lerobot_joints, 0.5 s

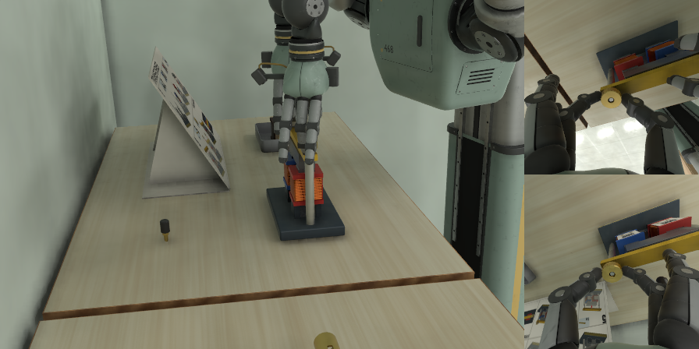R joints 124 15 -101 120 -70 28 136, 384 -9 181, -1 0 -100, 48 88 0, 26, tips 0 -22 144, 23 79 144, 0 22 147, -23 78 145. L joints 141 31 -128 126 -59 30 -131, 428 157 180, -1 0 -100, -64 -77 1, 26, tips 0 22 145, 23 -80 144, 0 -21 147, -23 -85 143. Torso joints 708. Base. Camera 880 1139 517, -32 -88 -34, -93 36 -5
{"right_j1.pos": 124.5, "right_j2.pos": 14.8, "right_j3.pos": -101.3, "right_j4.pos": 120.4, "right_j5.pos": -70.3, "right_j6.pos": 28.0, "right_j7.pos": 136.1, "right_grip.pos": 21, "right_thumb_x.pos": 0.0, "right_thumb_y.pos": -22.1, "right_thumb_z.pos": 144.4, "right_index_x.pos": 23.0, "right_index_y.pos": 78.9, "right_index_z.pos": 144.4, "right_middle_x.pos": 0.0, "right_middle_y.pos": 21.5, "right_middle_z.pos": 146.6, "right_ring_x.pos": -23.0, "right_ring_y.pos": 77.5, "right_ring_z.pos": 145.0, "left_j1.pos": 141.3, "left_j2.pos": 31.2, "left_j3.pos": -128.3, "left_j4.pos": 126.0, "left_j5.pos": -58.5, "left_j6.pos": 30.1, "left_j7.pos": -131.2, "left_grip.pos": 21, "left_thumb_x.pos": 0.0, "left_thumb_y.pos": 22.2, "left_thumb_z.pos": 145.0, "left_index_x.pos": 23.0, "left_index_y.pos": -80.5, "left_index_z.pos": 144.3, "left_middle_x.pos": 0.0, "left_middle_y.pos": -21.5, "left_middle_z.pos": 147.2, "left_ring_x.pos": -23.0, "left_ring_y.pos": -84.7, "left_ring_z.pos": 142.8, "t1.pos": 708.1, "forward.pos": 0.0, "left.pos": 0.0, "turn_left.pos": 0.0}

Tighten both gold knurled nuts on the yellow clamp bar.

{"right_j1.pos": 125.1, "right_j2.pos": 14.6, "right_j3.pos": -102.0, "right_j4.pos": 120.7, "right_j5.pos": -69.3, "right_j6.pos": 28.0, "right_j7.pos": 142.7, "right_grip.pos": 26, "right_thumb_x.pos": 0.0, "right_thumb_y.pos": -25.8, "right_thumb_z.pos": 144.4, "right_index_x.pos": 23.0, "right_index_y.pos": 80.3, "right_index_z.pos": 143.8, "right_middle_x.pos": 0.0, "right_middle_y.pos": 23.8, "right_middle_z.pos": 145.9, "right_ring_x.pos": -23.0, "right_ring_y.pos": 77.6, "right_ring_z.pos": 144.9, "left_j1.pos": 141.6, "left_j2.pos": 31.4, "left_j3.pos": -128.9, "left_j4.pos": 126.0, "left_j5.pos": -57.9, "left_j6.pos": 30.0, "left_j7.pos": -137.4, "left_grip.pos": 28, "left_thumb_x.pos": 0.0, "left_thumb_y.pos": 27.7, "left_thumb_z.pos": 145.1, "left_index_x.pos": 23.0, "left_index_y.pos": -84.5, "left_index_z.pos": 142.5, "left_middle_x.pos": 0.0, "left_middle_y.pos": -26.0, "left_middle_z.pos": 146.8, "left_ring_x.pos": -23.0, "left_ring_y.pos": -86.0, "left_ring_z.pos": 142.3, "t1.pos": 708.4, "forward.pos": -0.1, "left.pos": 0.1, "turn_left.pos": 0.0}
